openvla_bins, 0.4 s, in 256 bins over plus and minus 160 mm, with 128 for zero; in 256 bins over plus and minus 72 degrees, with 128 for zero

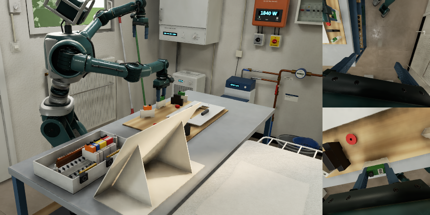R -2 -56 1813, -4 94 34, -57 26 -78, 44. L -141 -476 1998, -4 94 33, -70 -26 67, 110. Base. Camera 624, 4 -94 -34

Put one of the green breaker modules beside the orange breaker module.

129 112 122 128 128 128 73 128 128 128 128 128 128 255 128 128 128
